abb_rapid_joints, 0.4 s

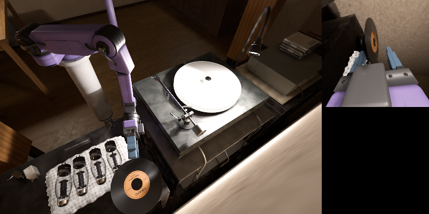R joints 34 -75 76 108 -118 80 93, 533 41 84, 91 -37 -20, 19 -8 98, 62. Camera 738 29 633, -50 31 -81, 52 85 0
MoveAbsJ [34.4,-75.2,75.7,107.7,-117.8,79.8,93.1], vmax, fine, tool0;
g_MoveTo 62.3;

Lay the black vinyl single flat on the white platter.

MoveAbsJ [34.7,-74.1,75.9,106.5,-119.3,79.2,92.2], vmax, fine, tool0;
